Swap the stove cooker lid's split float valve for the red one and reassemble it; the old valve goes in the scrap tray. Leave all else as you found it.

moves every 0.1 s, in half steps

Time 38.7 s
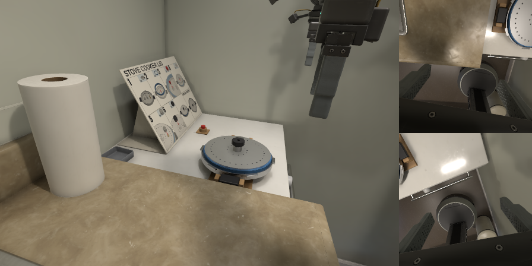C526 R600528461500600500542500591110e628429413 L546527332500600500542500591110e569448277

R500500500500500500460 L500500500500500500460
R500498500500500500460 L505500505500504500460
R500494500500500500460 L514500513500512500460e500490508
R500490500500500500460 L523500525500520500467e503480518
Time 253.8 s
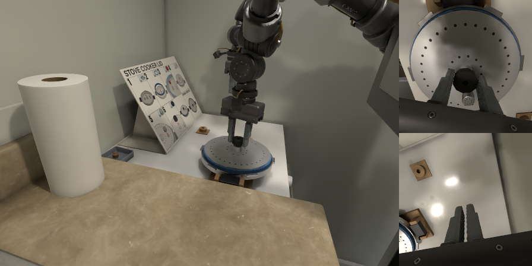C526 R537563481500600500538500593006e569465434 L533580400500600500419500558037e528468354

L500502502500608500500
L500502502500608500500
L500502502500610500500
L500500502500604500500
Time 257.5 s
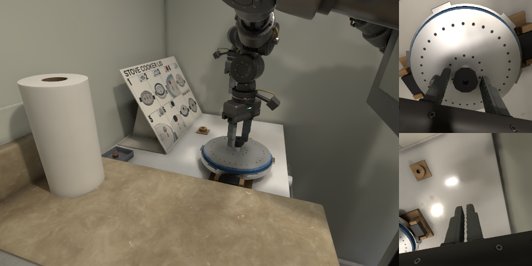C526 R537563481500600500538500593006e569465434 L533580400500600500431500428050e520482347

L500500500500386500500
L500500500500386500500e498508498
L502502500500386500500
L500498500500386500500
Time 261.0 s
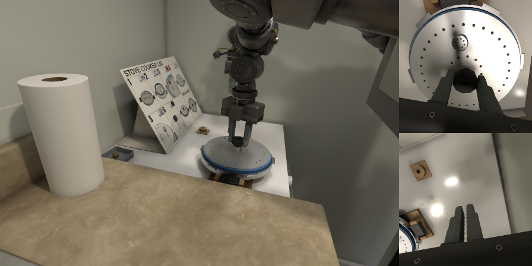C526 R537563481500600500538500593006e569465434 L533580400500600500579500439037e519485347

L500502500500608500500
L500500500500608500500
L500500500500610500500
L500502500500610500500
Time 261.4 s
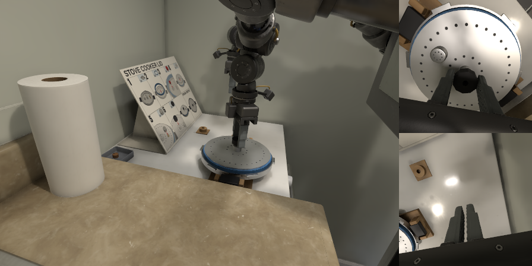C526 R537563481500600500538500593006e569465434 L533580400500600500509500400037e520482348

L500502500500610500500
L500500500500608500500
L500500502500608500500
L500502502500610500500
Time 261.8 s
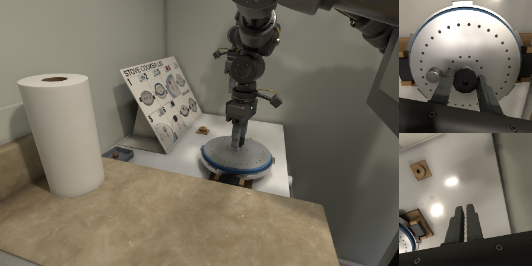C526 R537563481500600500538500593006e569465434 L533580400500600500440500420037e521479349

L500502502500610500500
L500500502500610500500
L500500502500608500500
L500500502500608500500
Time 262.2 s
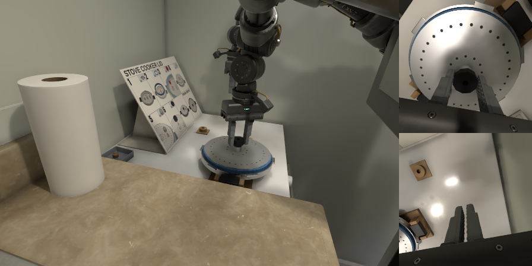C526 R537563481500600500538500593006e569465434 L533580400500600500402500481037e523476350

L500502502500610500500
L500502502500610500500
L500500502500610500500
L500500502500610500500
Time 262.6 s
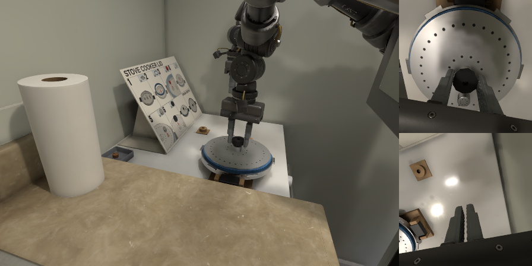C526 R537563481500600500538500593006e569465434 L533580400500600500415500552037e525473351

L502500502500608500500
L502502502500608500500
L502502502500610500500
L502502502500610500500
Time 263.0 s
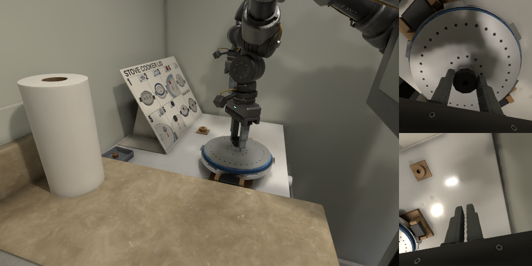C526 R537563481500600500538500593006e569465434 L533580400500600500472500596037e527470353

L502500502500600500500
L502500502500580500500
L502500502500554500500
L502500502500528500500
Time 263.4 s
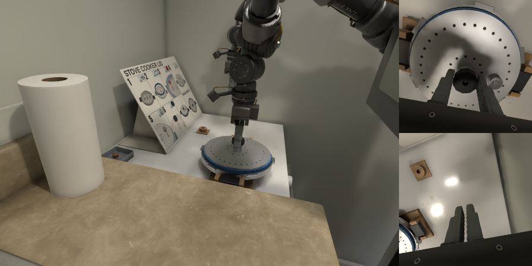C526 R537563481500600500538500593006e569465434 L533580400500600500527500596037e528468354

hold
L502500502500502500500
hold
L502500502500500500515
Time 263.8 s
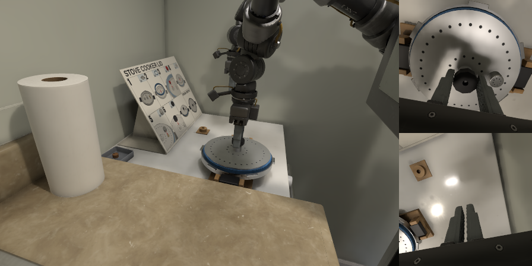C526 R537563481500600500538500593006e569465434 L533580400500600500532500595037e529468354

L502500502500498500513
hold
L502500500
hold
L500500498500500500500
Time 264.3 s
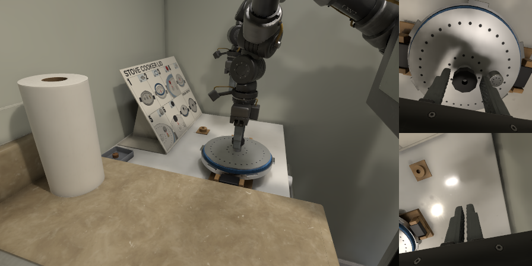C526 R537563481500600500538500593006e569465434 L534580400500600500531500595050e529468354

hold
L500500500500482500500
L500500500500456500500
L500500500500426500500
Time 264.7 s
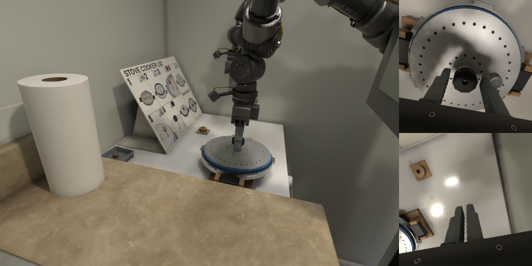C526 R537563481500600500538500593006e569465434 L533581400500600500520500598050e528468354

L500500500500404500500e489512494
L500500500500390500500
L500500500500386500500
L500502500500386500500
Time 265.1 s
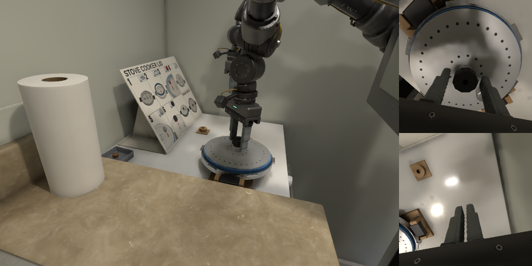C526 R537563481500600500538500593006e569465435 L533581400500600500452500588050e525472352

L500500500500386500500
L500498500500386500500
L500498500500386500500e492516493
L502500500500386500500
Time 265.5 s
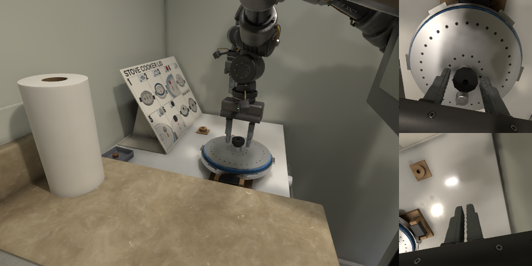C526 R537563481500600500538500593006e569465435 L533580400500600500404500529050e523476350

L502500500500386500500
L502500500500386500500
L500500500500386500500
L500502500498386500500e493520497
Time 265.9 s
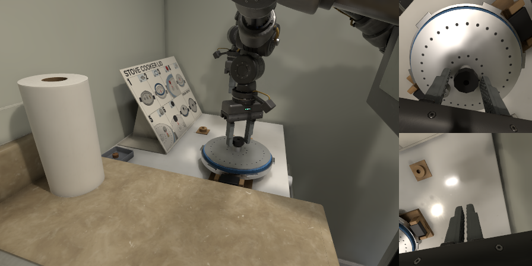C526 R537563481500600500538500593006e569465434 L533580400500600500411500454050e521480348

L500500500498386500500
L500500500500386500500
L500500500500386500500
L500500500500386500500e495518495
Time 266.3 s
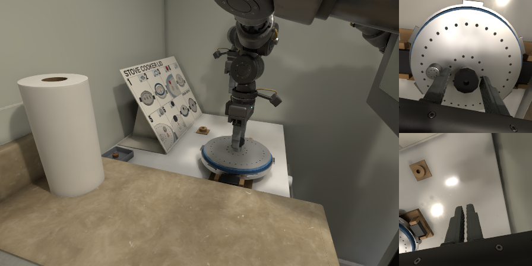C526 R537563481500600500538500593006e569465434 L533581400500600500468500405050e519485347

L500500500500386500500
L500500500500386500500
L502500502500384500500e498502500
L502500500498386500500e501494504
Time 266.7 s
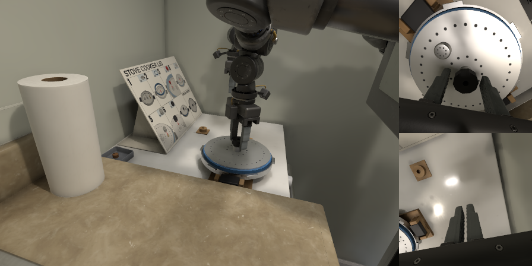C526 R537563481500600500538500593006e569465434 L533581400501600500544500410050e518488346

L500498500500386500500
L500500500500386500500e500498500
L500500500500388500500e502492502
L500500500500406500500
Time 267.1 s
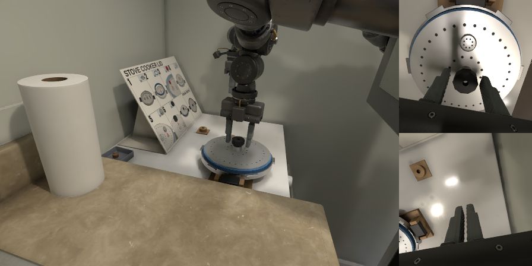C526 R537563481500600500538500593006e569465435 L533580400500600500594500466050e519486347

L502500500500428500500
L500500500500458500500
hold
L500500500
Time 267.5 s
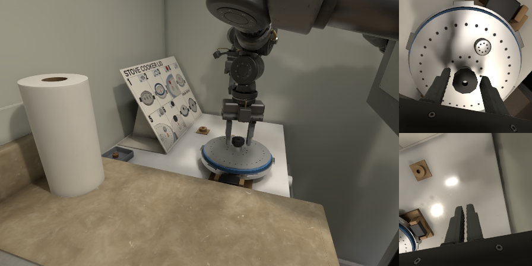C526 R537563481500600500538500593006e569465435 L533581400500600500600500500050e518488346

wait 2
L502500500500500500460
L500500500500500500460
L500500500500500500460
hold
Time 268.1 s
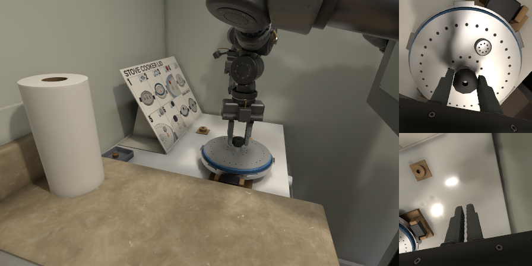C526 R537563481500600500538500593006e569465435 L533581400500600500600500499037e518488346

L502500500500500500490
L502500500500500500490
L502500500500500500490
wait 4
L502500500500510500500
L502500500500532500500
L502500500500558500500
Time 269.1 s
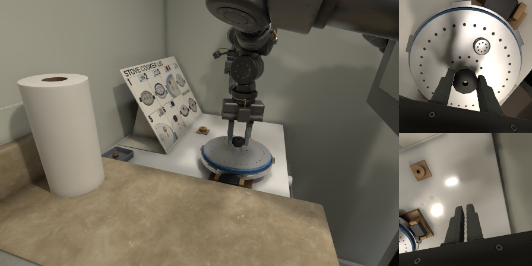C526 R537563481500600500538500593006e569465435 L533581400500600500600500491037e518488346

L502500500500582500500
L502502500500598500500
L500502500500608500500
L500502500500608500500
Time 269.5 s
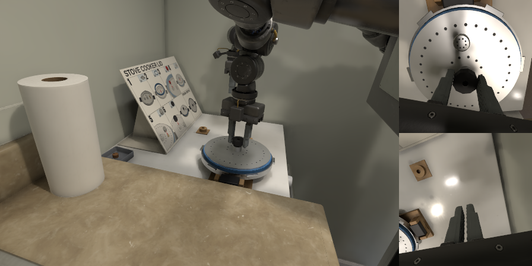C526 R537563481500600500538500593006e569465435 L533581400500600500576500435037e519485347

L500502500500610500500
L500502500500610500500
L500500500500610500500
L500500500500610500500
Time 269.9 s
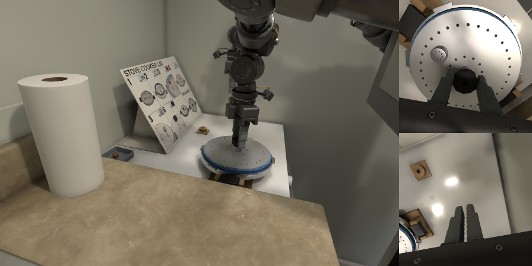C526 R537563481500600500538500593006e569465434 L533581400500600500512500401037e520482348

L500502500500608500500
L500502502500610500500
L500500502500610500500
L500500502500608500500
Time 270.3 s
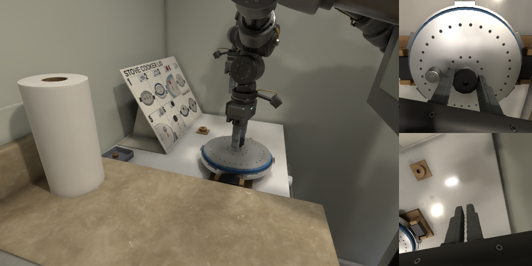C526 R537563481500600500538500593006e569465434 L533581400500600500442500418037e521479349

L500500502500608500500
L500502502500610500500
L500502502500610500500
L501502504500608500500
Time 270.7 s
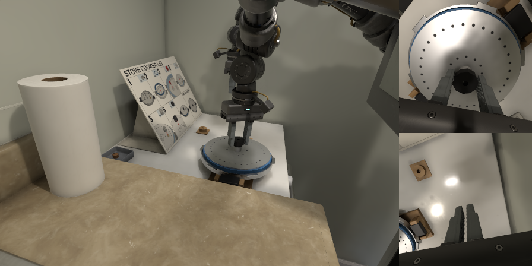C526 R537563481500600500538500593006e569465434 L533581400500600500403500478037e523476350

L501500504500610500500
L501500504500610500500
L501500504500610500500
L503502503500610500500
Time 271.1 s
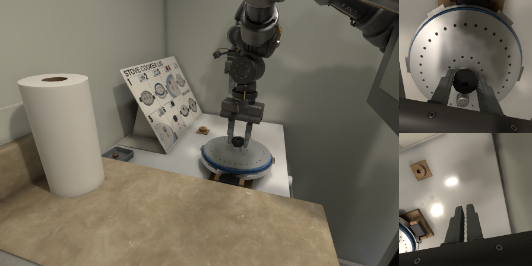C526 R537563481500600500538500593006e569465434 L533581400500600500409500541037e525473352

L503502503500608500500
L503500503500608500500
L503500503500608500500
L503500503500610500500
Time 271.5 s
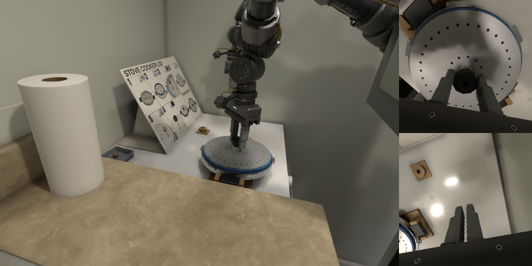C526 R537563481500600500538500593006e569465435 L533581400499600500468500595037e527470353

L503500503500604500500
L502502502500586500500
L502502502500562500500
L504502501500534500500
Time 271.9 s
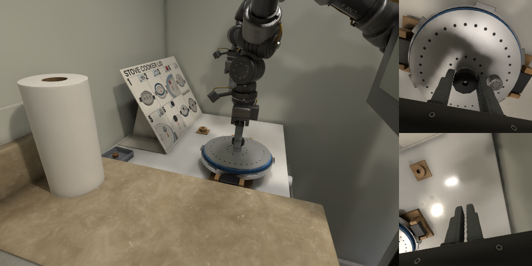C526 R537563481500600500538500593006e569465435 L533581400500600500527500596037e529467355

hold
hold
hold
L502500500500500500500
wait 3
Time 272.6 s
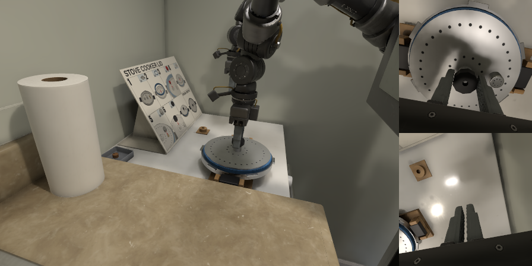C526 R537563481500600500538500593006e569465435 L533581400500600500533500595037e529467355

L500500500500500500500
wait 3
L500500500500500500514
L500500500500500500513
hold
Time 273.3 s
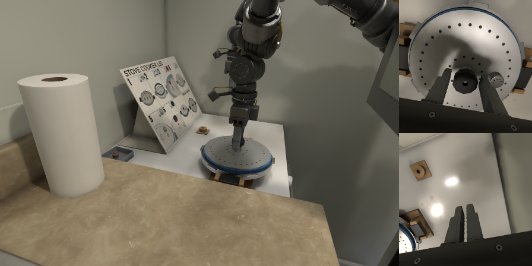C526 R537563481500600500538500593006e569465435 L533581400500600500533500594051e529467355

hold
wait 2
L502500500500498500500
L502500500500482500500
L502500502500458500500
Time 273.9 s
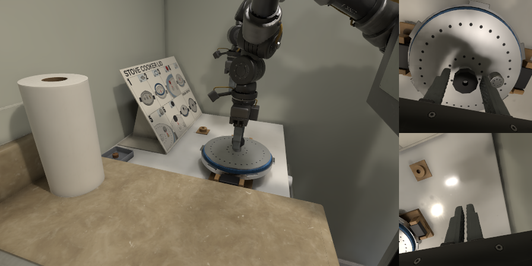C526 R537563481500600500538500593006e569465435 L533581400500600500529500596050e529467355

L502500502500428500500
L502500502500404500500
L502500500500392500500
L500500498500388500500
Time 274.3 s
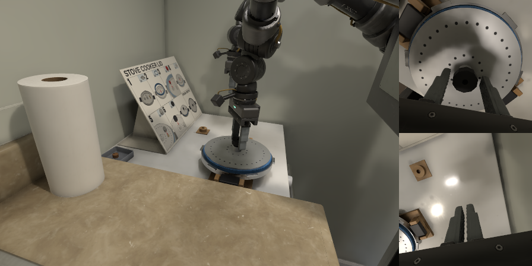C526 R537563481500600500538500593006e569465435 L534581400500600500471500596050e526471353

L500500500500386500500e488518490
L500500500500386500500
L500500500500386500500
L500500500500388500500
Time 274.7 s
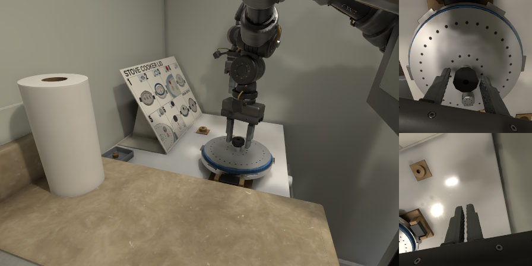C526 R537563481500600500538500593006e569465435 L534581400500600500412500548050e524475351

L500498500500386500500e490518492
L500500500500384500500
L500500500500386500500
L500500500500386500500
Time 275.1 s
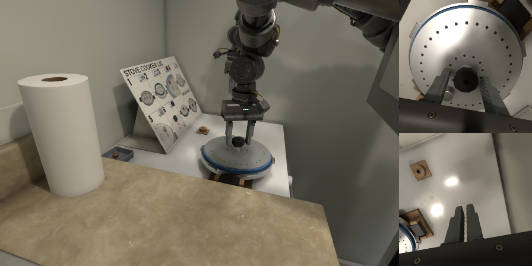C526 R537563481500600500538500593006e569465435 L533581400500600500404500474050e521479349

L500500500500386500500e493518495
L500500500500386500500
L500500500498388500500
L500500500498388500500
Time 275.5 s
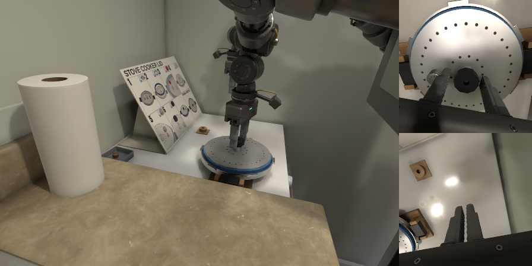C526 R537563481500600500538500593006e569465435 L533581400500600500449500414050e520483348

L500500500500386500500
L500500498500386500500e494518493
L502500498500386500500
L502498500500386500500e500502500
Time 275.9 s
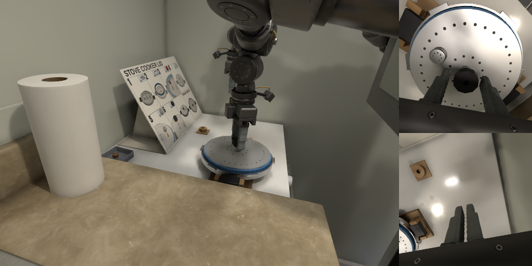C526 R537563481500600500538500593006e569465435 L533581400501600500524500403050e518487346

L502498500500386500500e502496502
L500500502500386500500
L500502500500386500500e500500502
L500500500500386500500e503494503
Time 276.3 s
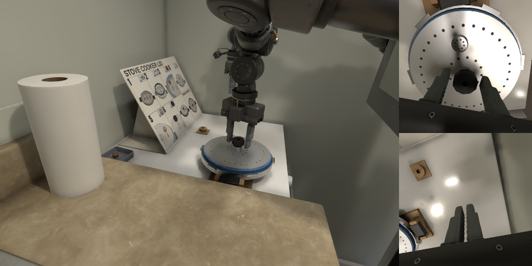C526 R537563481500600500538500593006e569465434 L533581400500600500585500447050e518487346

L500498500500402500500
L502500500500426500500
L500498500500456500500
hold
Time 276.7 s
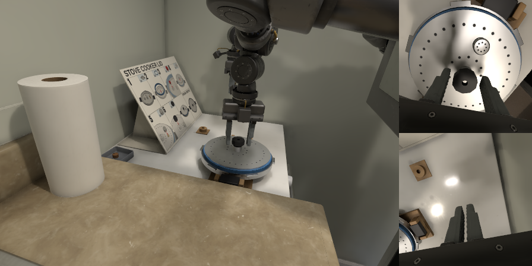C526 R537563481500600500538500593006e569465434 L533581400500600500600500497050e518488346

L500500500500496498500
hold
L500500500500500500500
L500500500500500500460
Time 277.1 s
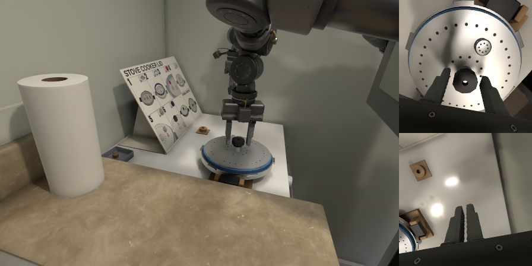C526 R537563481500600500538500593006e569465434 L533581400501600500600499499050e518488346

L500500500500500500460
L500500500500500500460
L500500500500500500460
hold
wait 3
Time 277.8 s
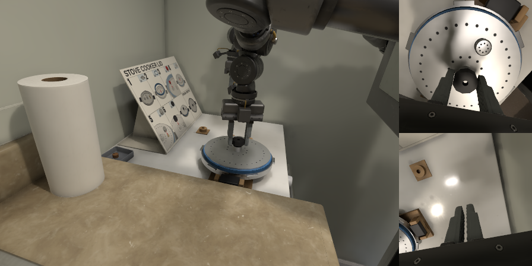C526 R537563481500600500538500593006e569465434 L533581400501600500600499499037e518488346

L502500500500504500500
L502500500500518500500
L500500500500534500500
L500500500500552500500
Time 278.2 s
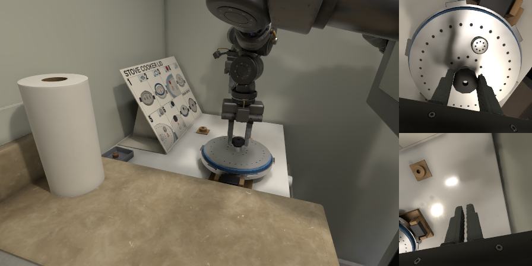C526 R537563481500600500538500593006e569465434 L533581400501600500599499484037e518488346

L500502500500564500500
L500502500500570500500
L500502500500572500500
L500502500500570500500
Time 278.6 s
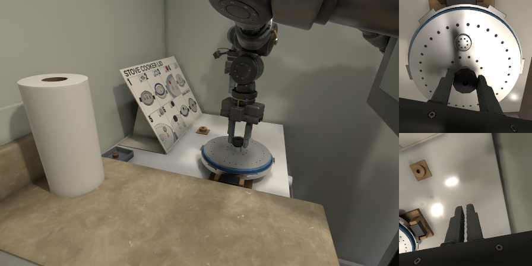C526 R537563481500600500538500593006e569465434 L533581400501600500581499441037e519486347

L500502500500570500500
L500502500500570500500
L500500500500570500500
L500502500500570500500
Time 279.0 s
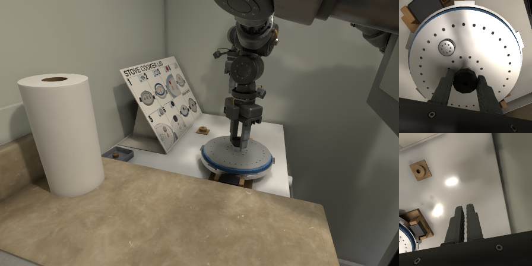C526 R537563481500600500538500593006e569465434 L533581400500600500550499413037e519484347

L500500500500570500500
L500502500500572500500
L500502500500572500500
L500500502500570500500
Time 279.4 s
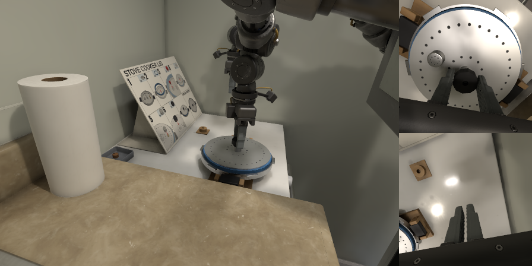C526 R537563481500600500538500593006e569465434 L533581400500600499498499400037e520482348

L498500502500570500500
L498500502500570500500
L498502502500570500500
L498502502500570500500
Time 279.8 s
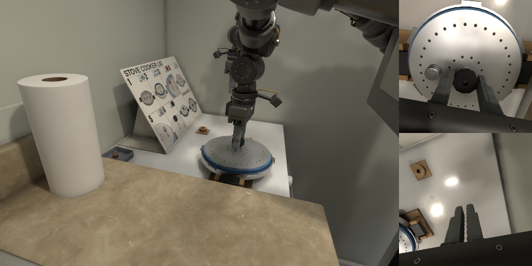C526 R537563481500600500538500593006e569465434 L533581400500600499453499412037e521480349

L498502502500570500500
L498502502500570500500
L500500502500572500500
L500500502500572500500
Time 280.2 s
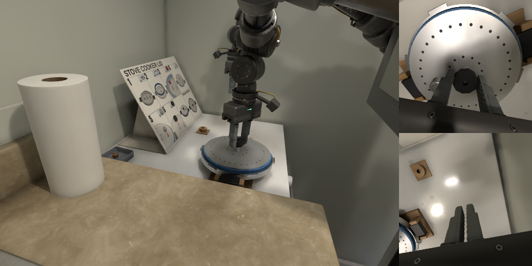C526 R537563481500600500538500593006e569465434 L533581400500600499421499439037e522478350

L500502502500570500500
L501502504500570500500
L501500504500570500500
L501500504500572500500
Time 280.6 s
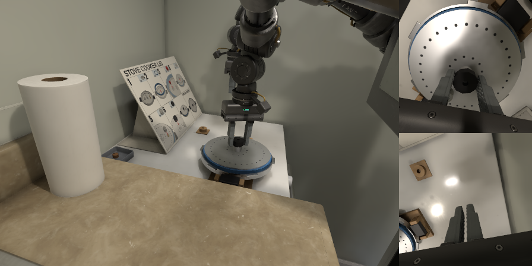C526 R537563481500600500538500593006e569465434 L533581400499600500401499487037e523476350

L501500504500572500500
L501502504500572500500
L501502504500570500500
L501500504500570500500
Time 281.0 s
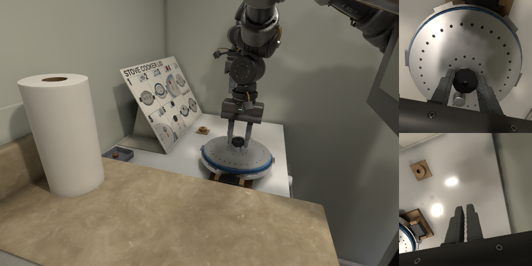C526 R537563481500600500538500593006e569465434 L533581400499600500406499535037e524474351

L501500504500570500500
L501500504500570500500
L503500503500570500500
L503502503500570500500
